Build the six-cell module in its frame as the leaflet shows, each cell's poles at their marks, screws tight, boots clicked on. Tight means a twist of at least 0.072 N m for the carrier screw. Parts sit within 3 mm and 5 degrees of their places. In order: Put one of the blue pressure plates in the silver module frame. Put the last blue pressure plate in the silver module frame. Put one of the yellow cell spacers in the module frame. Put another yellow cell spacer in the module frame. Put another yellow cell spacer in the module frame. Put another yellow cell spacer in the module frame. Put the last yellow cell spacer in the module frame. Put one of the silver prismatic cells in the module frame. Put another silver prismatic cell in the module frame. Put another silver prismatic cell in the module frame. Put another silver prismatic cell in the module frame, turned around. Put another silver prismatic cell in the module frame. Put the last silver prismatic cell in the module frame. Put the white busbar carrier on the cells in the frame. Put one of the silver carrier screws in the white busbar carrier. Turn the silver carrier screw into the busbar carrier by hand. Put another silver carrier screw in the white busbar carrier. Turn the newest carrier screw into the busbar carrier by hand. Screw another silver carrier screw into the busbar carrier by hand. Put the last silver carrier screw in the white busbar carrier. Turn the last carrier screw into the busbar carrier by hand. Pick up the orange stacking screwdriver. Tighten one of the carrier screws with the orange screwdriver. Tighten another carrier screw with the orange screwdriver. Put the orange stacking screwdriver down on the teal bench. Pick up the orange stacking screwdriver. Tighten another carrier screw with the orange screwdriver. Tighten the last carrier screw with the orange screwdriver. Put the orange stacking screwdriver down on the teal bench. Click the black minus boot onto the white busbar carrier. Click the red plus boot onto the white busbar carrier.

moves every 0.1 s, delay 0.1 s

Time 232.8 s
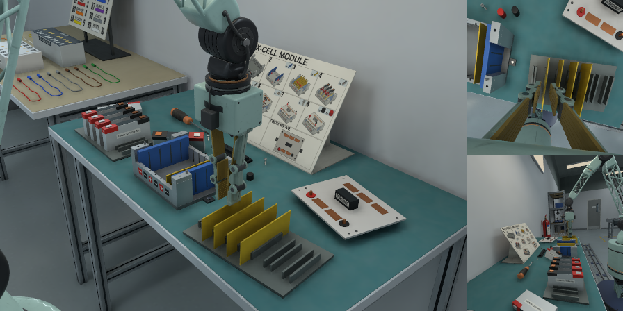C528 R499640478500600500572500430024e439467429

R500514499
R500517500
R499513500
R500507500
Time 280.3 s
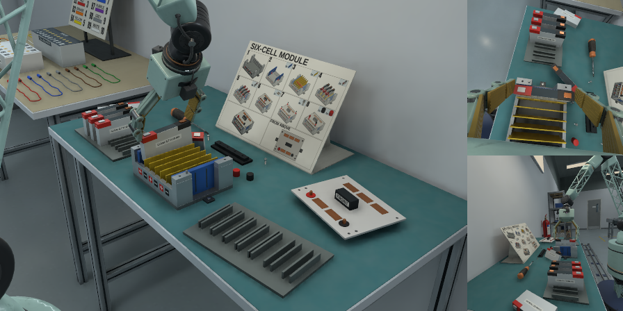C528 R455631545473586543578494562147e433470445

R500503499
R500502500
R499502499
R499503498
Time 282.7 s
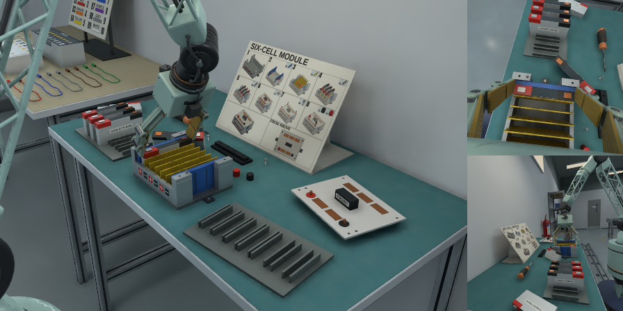C528 R456643545468586539578500562148e441476455

R500503500
R500499500500500500500
hold
hold
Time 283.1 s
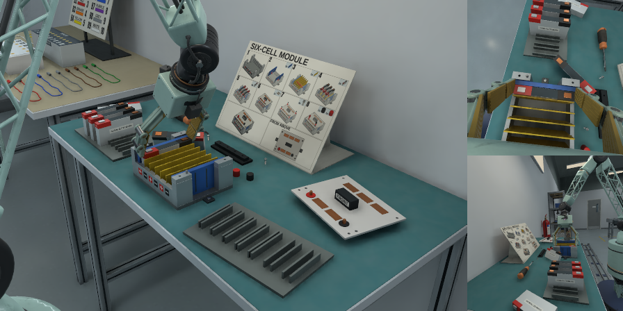C528 R456643545468586539578500562148e441476455

hold
hold
hold
R500500500500500500515
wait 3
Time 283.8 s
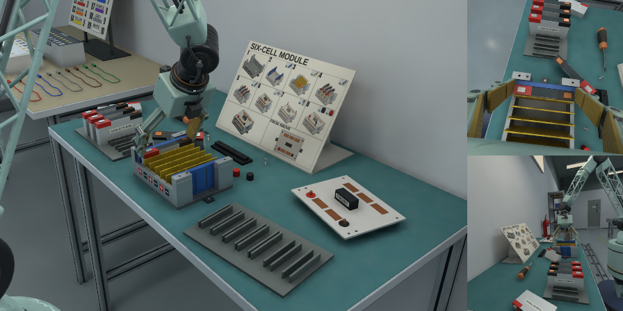C528 R456643545468586539578500563152e441476455

hold
hold
hold
R496494504
R490487511500500500503
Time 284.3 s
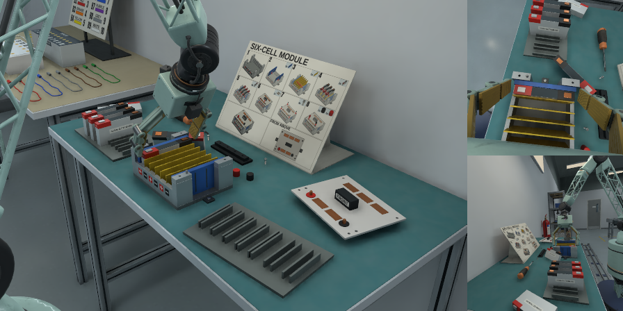C528 R456642546468586540578500562163e441476454

R480485523
R471488534
R465493540
R463495541
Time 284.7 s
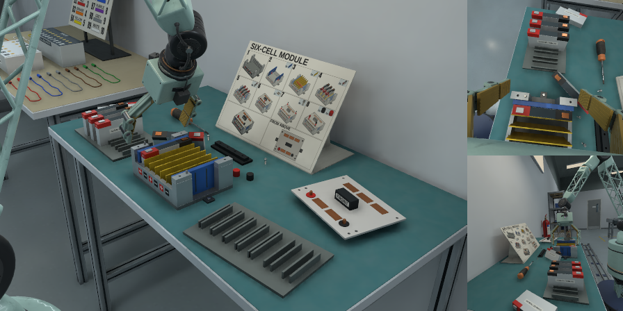C528 R445637558469587538578500563166e433475458

R463498542501500500500
R463498542
R463498542
R463497541502499501500
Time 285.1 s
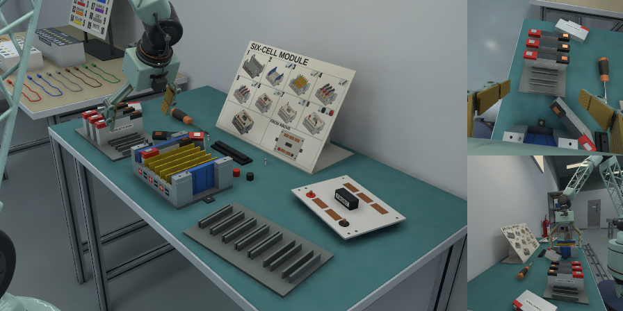C528 R429637576469587538578500563166e425478468

R464498540
R467499538
R474498530
R482499521
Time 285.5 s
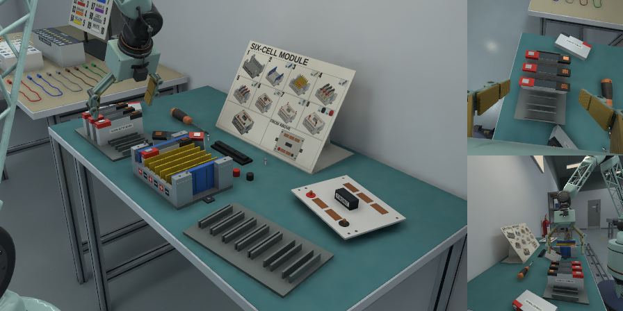C528 R415636591469588537577500563166e419482476

R491499510
R497499504
hold
hold
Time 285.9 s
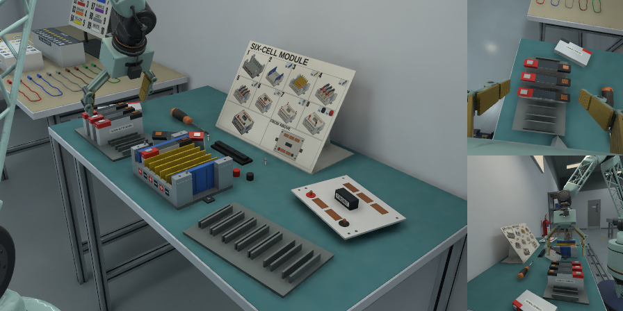C528 R413636594469587538577500563166e418482477

R501509500
R501517500
R500521500
R499517499
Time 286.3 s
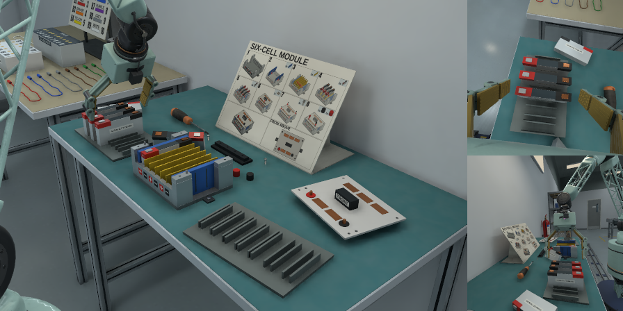C528 R413641594468587539577500563166e419485481

R500509500
R500503500
hold
R500500500500500500464
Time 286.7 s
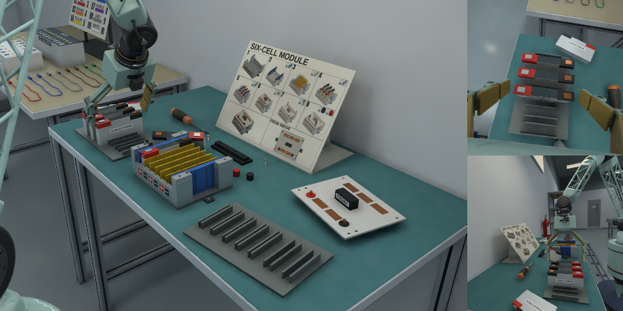C528 R413644594468586539577500563166e419485482

hold
hold
hold
hold
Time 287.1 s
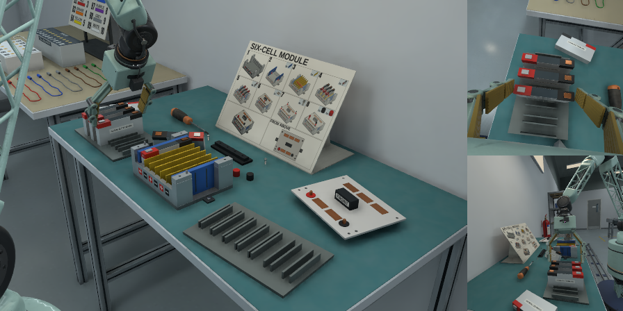C528 R413644594468586539577500563148e419485482

hold
R500498500
R500490500
R500477500
R502461499
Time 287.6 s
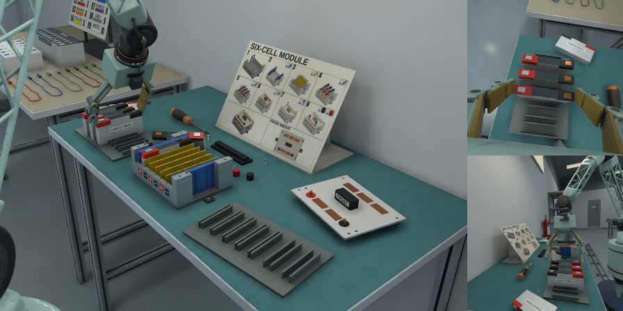C528 R413640594468586539577500563147e419484480

R504450496
R512452486
R520461475501500499500
R528475466
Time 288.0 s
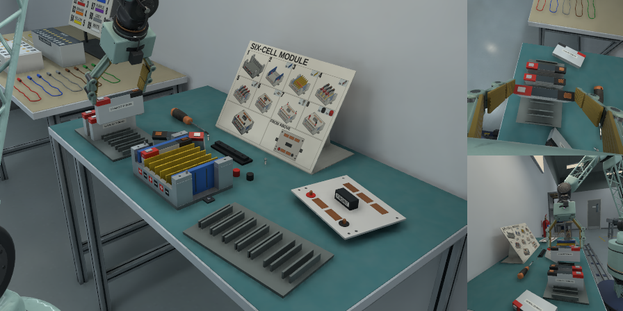C528 R418622588469587539577499563147e417476466

R533485461
R537494458499500499500
R536498457499500499500
R536498457
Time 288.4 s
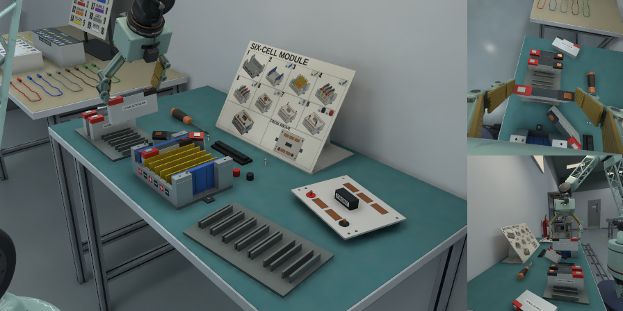C528 R432618571470586541578497563147e422470453

R536499457499500498500
R536499457
R536500457499500498500
R537500457
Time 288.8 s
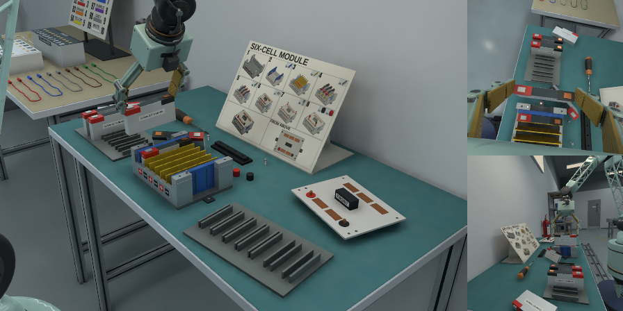C528 R447617554471586543578495563147e426467442

R536502457499500498500
R534509461
R528515466
R519520478
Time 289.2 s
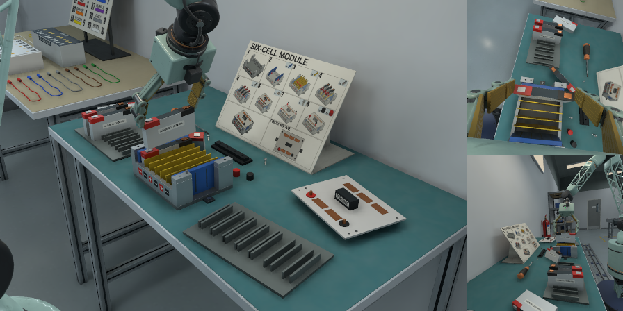C528 R461621537472585543578494563147e431466435

R509518489
R503512496498500498500
hold
hold
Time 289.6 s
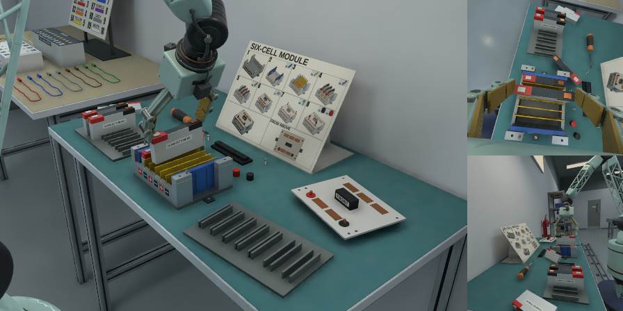C528 R464626534473587542578494563147e434467437

hold
hold
hold
R500499500501500501500
R500501500
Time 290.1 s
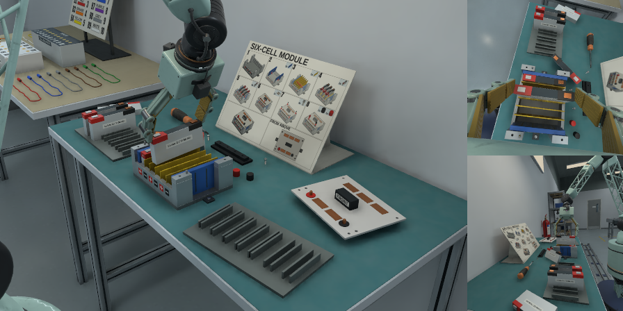C528 R464626534473587542578494563147e434467437

R500503500
R500504500
R500504499
R500504499
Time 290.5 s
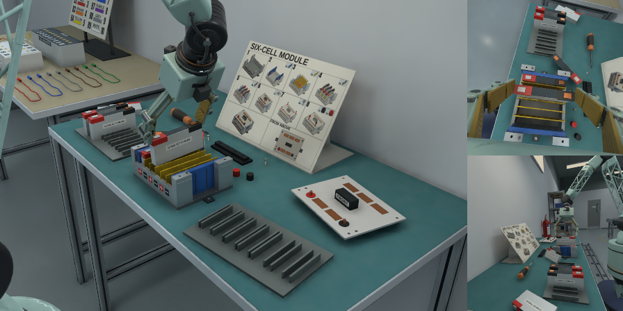C528 R464628534472586543578494563147e435468438

R500504500
R501504500
R500504500
R500504499
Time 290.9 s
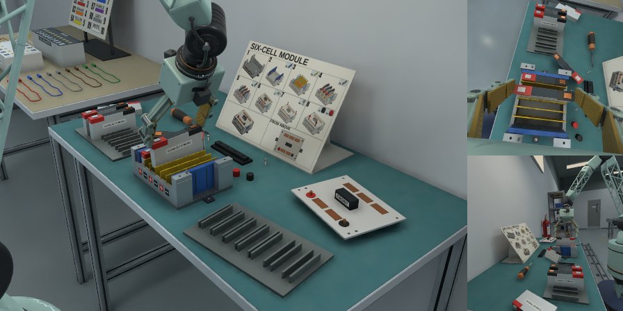C528 R464630534472586543578494563147e437469440

R500504499
R501504500
R500503500
R499503499
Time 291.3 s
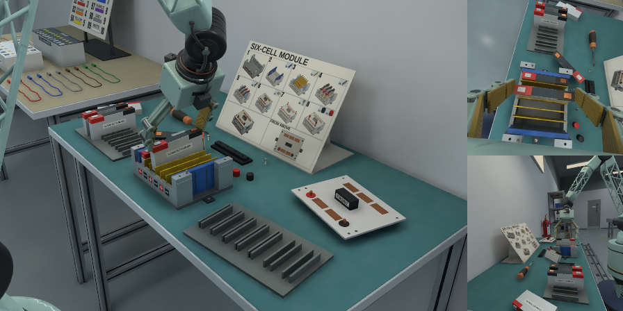C528 R464633534472586543578494563147e438470441

R498503498
R499503498500500499500
R500503499
R501503500499500501500
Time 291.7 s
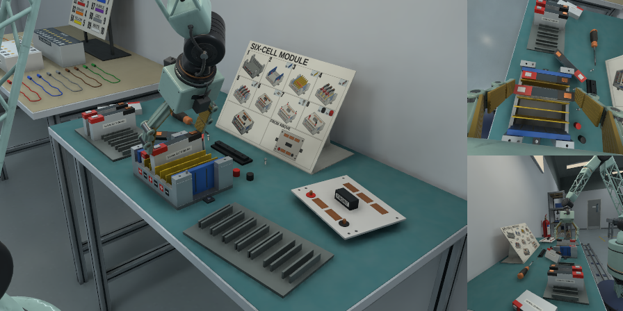C528 R463634534473586543578494563147e438470442

R502503502497500503500
R503503502497500504500
R503504501498500503500
R501504501
